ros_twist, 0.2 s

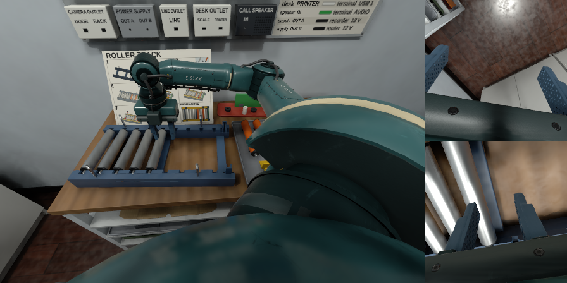R 449 -249 100, 1 0 -100, -75 -66 -1, 43. L 433 341 256, 0 0 -100, 0 100 0, 110. Base. Head -50 45. Camera 82 -61 455, 46 -53 -71, -76 -65 0

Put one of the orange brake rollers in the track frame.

right_twist: {linear: {x: -0.159, y: -0.223, z: 0.019}, angular: {x: -0.03, y: 0.01, z: 0.06}}
right_gripper: {position: 0.043}
left_twist: {linear: {x: 0.000, y: 0.000, z: 0.000}, angular: {x: 0.00, y: 0.00, z: 0.00}}
left_gripper: {position: 0.110}
cmd_vel: {linear: {x: 0.000, y: 0.000}, angular: {z: 0.00}}
head: {pan: 0.00, tilt: 0.00}
